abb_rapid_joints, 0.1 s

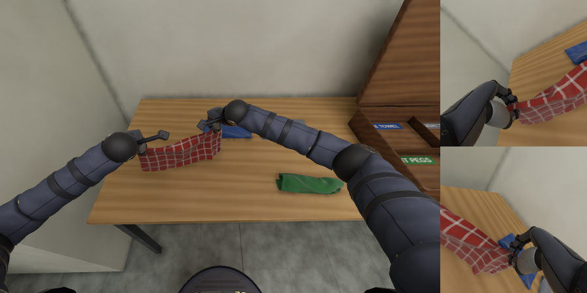R joints 64 18 -74 84 36 -58 42, 637 22 176, 13 6 -99, 89 44 14, 0, tips 16 42 122, 23 56 124, 6 58 124, -11 43 56, -22 42 51. L joints 32 49 -43 121 15 -90 71, 526 274 177, 14 6 -99, -91 -40 -15, 0, tips 15 -41 122, 23 -56 124, 5 -56 124, -11 -43 56, -22 -41 51. Torso joints 774. Base. Head 0 50. Camera 127 -1 681, 64 0 -77, 0 -100 0
T_ROB_R: MoveAbsJ [64.3,18.4,-74.1,83.8,36.4,-58.0,41.9], vmax, fine, tool0;
T_ROB_R: g_MoveTo 0.1;
T_ROB_R: Set_thumb [15.8,42.3,121.8];
T_ROB_R: Set_index [23.3,56.4,124.3];
T_ROB_R: Set_middle [6.3,58.4,123.5];
T_ROB_R: Set_ring [-10.5,42.7,56.3];
T_ROB_R: Set_little [-22.1,41.8,51.0];
T_ROB_L: MoveAbsJ [31.6,49.2,-42.8,121.0,15.0,-90.2,70.6], vmax, fine, tool0;
T_ROB_L: g_MoveTo 0.0;
T_ROB_L: Set_thumb [14.9,-41.1,122.2];
T_ROB_L: Set_index [22.9,-55.6,124.4];
T_ROB_L: Set_middle [5.5,-55.8,123.9];
T_ROB_L: Set_ring [-10.6,-43.1,55.9];
T_ROB_L: Set_little [-22.0,-41.5,50.8];
Set_torso [773.7];
Set_base [0.0,0.0,0.0];
Set_head [0.0,50.0];

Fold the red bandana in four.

T_ROB_R: MoveAbsJ [65.8,15.4,-74.3,75.8,42.6,-51.6,32.3], vmax, fine, tool0;
T_ROB_R: g_MoveTo 0.0;
T_ROB_R: Set_thumb [16.1,47.4,119.8];
T_ROB_R: Set_index [22.9,53.4,123.0];
T_ROB_R: Set_middle [6.2,56.6,122.5];
T_ROB_R: Set_ring [-10.7,42.9,56.2];
T_ROB_R: Set_little [-21.5,41.8,51.1];
T_ROB_L: MoveAbsJ [31.7,47.1,-43.3,120.6,11.9,-94.9,73.5], vmax, fine, tool0;
T_ROB_L: g_MoveTo 0.1;
T_ROB_L: Set_thumb [16.4,-46.4,120.4];
T_ROB_L: Set_index [22.2,-51.6,123.1];
T_ROB_L: Set_middle [6.2,-53.5,122.7];
T_ROB_L: Set_ring [-10.3,-43.0,56.2];
T_ROB_L: Set_little [-21.4,-41.3,51.0];
Set_base [0.2,0.0,0.0];
Set_head [0.0,50.1];
